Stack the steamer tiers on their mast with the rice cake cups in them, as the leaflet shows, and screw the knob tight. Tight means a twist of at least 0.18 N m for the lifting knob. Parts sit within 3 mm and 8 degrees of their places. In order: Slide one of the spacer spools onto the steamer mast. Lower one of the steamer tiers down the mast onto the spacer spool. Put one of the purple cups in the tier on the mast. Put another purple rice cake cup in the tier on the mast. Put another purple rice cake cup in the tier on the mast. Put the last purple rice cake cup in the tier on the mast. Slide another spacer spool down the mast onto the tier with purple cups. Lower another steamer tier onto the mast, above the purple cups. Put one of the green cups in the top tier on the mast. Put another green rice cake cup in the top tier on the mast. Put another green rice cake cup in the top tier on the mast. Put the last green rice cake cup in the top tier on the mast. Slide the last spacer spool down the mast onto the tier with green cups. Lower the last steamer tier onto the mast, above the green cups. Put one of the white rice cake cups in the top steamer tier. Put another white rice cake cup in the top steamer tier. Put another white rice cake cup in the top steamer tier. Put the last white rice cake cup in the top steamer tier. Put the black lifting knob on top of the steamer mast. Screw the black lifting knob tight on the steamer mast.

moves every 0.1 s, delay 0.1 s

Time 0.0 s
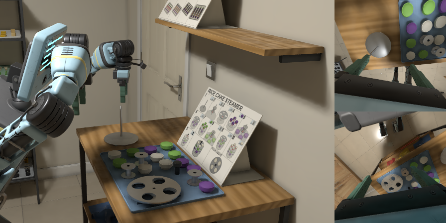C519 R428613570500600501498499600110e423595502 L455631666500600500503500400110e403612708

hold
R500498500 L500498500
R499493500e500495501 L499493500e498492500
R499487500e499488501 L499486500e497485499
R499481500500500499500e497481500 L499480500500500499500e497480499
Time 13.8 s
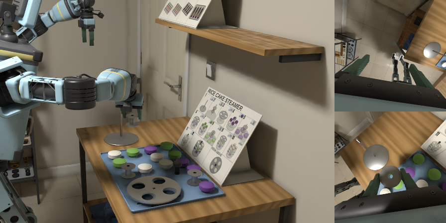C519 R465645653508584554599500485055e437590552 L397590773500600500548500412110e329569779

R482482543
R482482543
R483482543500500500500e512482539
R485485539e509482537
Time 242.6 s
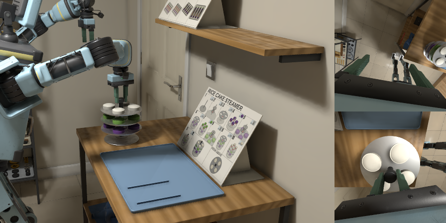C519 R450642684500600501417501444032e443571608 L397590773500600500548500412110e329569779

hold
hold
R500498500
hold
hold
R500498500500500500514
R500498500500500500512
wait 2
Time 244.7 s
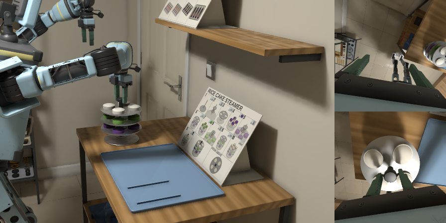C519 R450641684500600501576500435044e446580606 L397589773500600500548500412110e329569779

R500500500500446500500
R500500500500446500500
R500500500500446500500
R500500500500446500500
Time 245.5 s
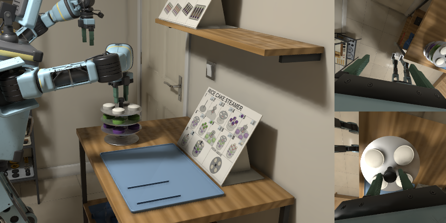C519 R450641684500600501562499579044e447585606 L397589773500600500548500412110e329569779

R500500500500446500500
R500500500500446500500
R500500500500446500500e500502500
R500500500500446500500
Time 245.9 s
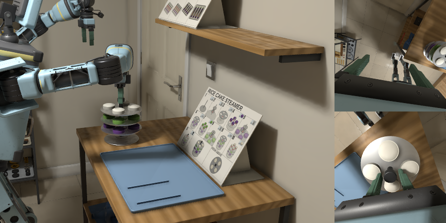C519 R450641684501600501476500597044e448587606 L397589773500600500548500412110e329570779

R500500500500446500500
R500501500499446500500
R501500500500459500500
R500500500500480500500
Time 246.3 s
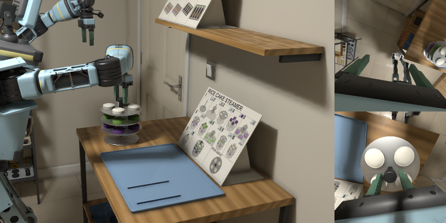C519 R450641684500600501419500559044e448589606 L397590773500600500548500412110e329569779

hold
hold
hold
hold
hold
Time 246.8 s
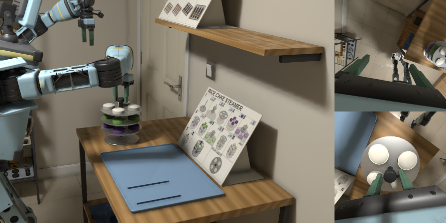C519 R450641684500600501410500544044e448589606 L397589773500600500548500412110e329569779

hold
hold
R500501500500500500482
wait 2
R500500500
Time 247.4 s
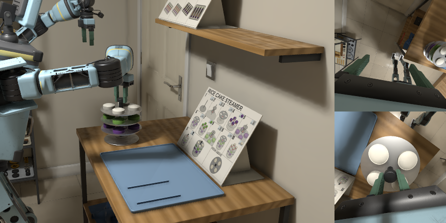C519 R450641684501600501410500544032e448589606 L397589773500600500548500412110e329569779

R500500500500512500500
R500500500500533500493e499494500
R500500500500548500504
R500500500500553500500
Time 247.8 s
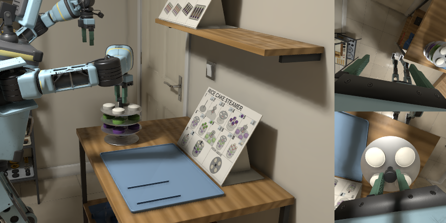C519 R450642684501600500428500570032e448589606 L397589773500600500548500412110e329569779

R500500500500554500500
R500500500500554500500
R500500500500554500500e499494500
R500500500500554500500
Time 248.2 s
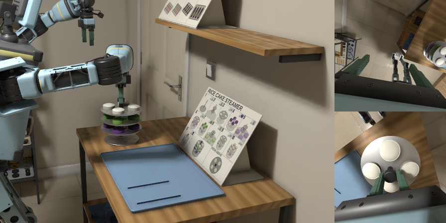C519 R450642684500600500500500600032e448587606 L397589773500600500548500412110e329569779

R500500500500554500500
R500500500500554500500
R500500500500554500500e499493500
R500500500500554499500
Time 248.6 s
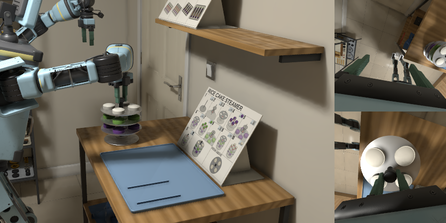C519 R450642684500600500579500561032e447584606 L397589773500600500548500412110e329569779

R500500500500554499500
R500499500500553499500
R500499500500553499500
R500499500500554499500e498492500
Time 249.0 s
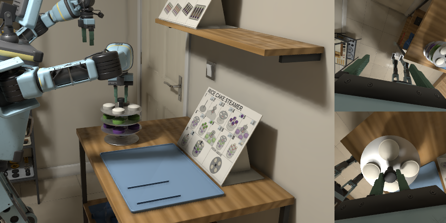C519 R450642684500600500599500486032e447582606 L397589773500600500548500412110e329570779

R500499500500554499500
R500499500500554499500
R500499500500554499500e497490502
R500499500500554499500
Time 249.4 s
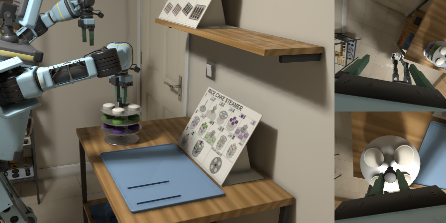C519 R450642684500600501566501425032e446580606 L397589773500600500548500412110e329570779

R500499500500554500500
R500499500500554500500
R500499500500554500500
R500499500500554500500e496489503
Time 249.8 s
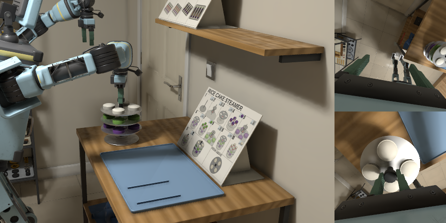C519 R450642684500600501482501402032e445576607 L397589773500600500548500412110e329569779

R500499500500554500500
R500499500500554500500
R500499500500543500500
R500499500500521500500
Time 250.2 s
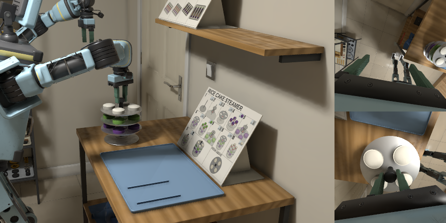C519 R450642684501600501424501435032e444573607 L397589773500600500548500412110e329569779

hold
R500499500500502500500
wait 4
R500498500
hold
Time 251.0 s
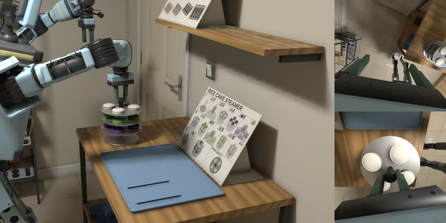C519 R450642684501600501418501443032e443572607 L397589773500600500548500412110e329569779

hold
R500498500500513500500
R500498500500522500500
R500498500500517500500
hold
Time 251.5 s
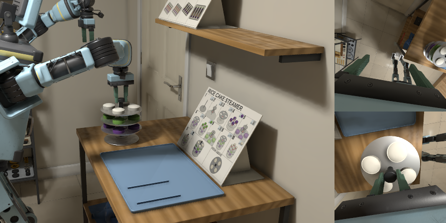C519 R450642684501600501409501459032e443571608 L397589773500600500548500412110e329569779

hold
R500498500500502500538
hold
hold
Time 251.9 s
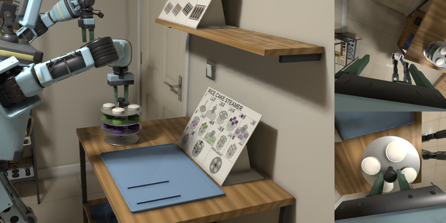C519 R450641684501600501408501462049e443571608 L397589773500600500548500412110e329569779

hold
hold
hold
R500499500
R500491500
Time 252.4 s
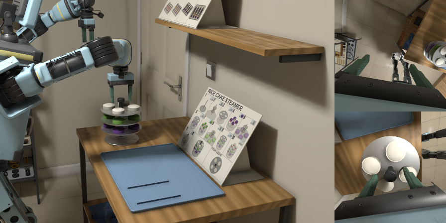C519 R450641684501600501407501462070e443571608 L397590773500600500548500412110e329569779

R499483498500499500540
R495479489500495500500
R490479479500491500500
R487484470500487500500
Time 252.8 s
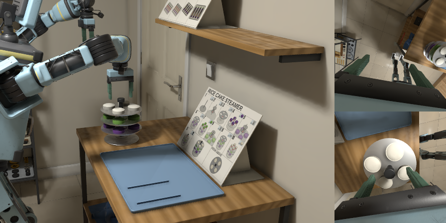C519 R450635682501600501409501459093e442568605 L397590773500600500548500412110e329569779

R485489464499484501500
R484493462499483501500e497494463
R483493462500482500500e496496462
R483495462500482500500
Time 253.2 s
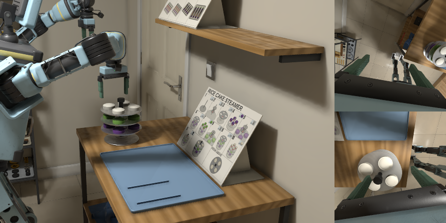C519 R443630667500600501420500440110e441565590 L397590773500600500548500412110e329570779

R484495463499483500500
R485497466499485501500
R487497470499487501500
R491501478499490500500
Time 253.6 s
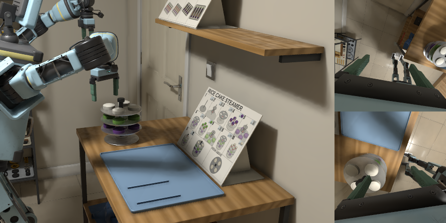C519 R436628650500600500439500421110e439567571 L397589773500600500548500412110e329570779

R494504486500494500500
R496504493500497500500
hold
hold
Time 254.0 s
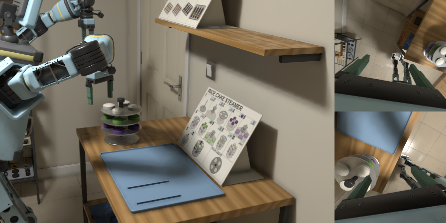C519 R433629645501600501446501416110e438569567 L397589773500600500548500412110e329570779

hold
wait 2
R501501500
hold
hold
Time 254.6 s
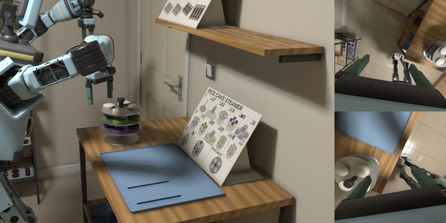C519 R433629645501600500446500416110e438569567 L397589773500600500548500412110e329570779

hold
hold
hold
hold
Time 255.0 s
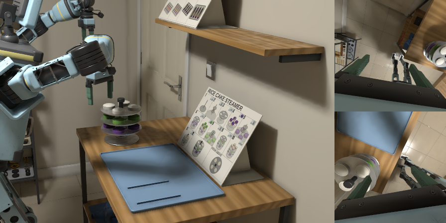C519 R433629645501600500446500416110e438569567 L397589773500600500548500412110e329570779

hold
hold
hold
hold
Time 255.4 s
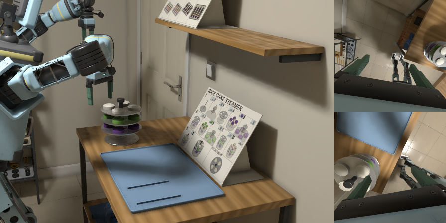C519 R433629645501600500446500416110e438569567 L397589773500600500548500412110e329570779

done
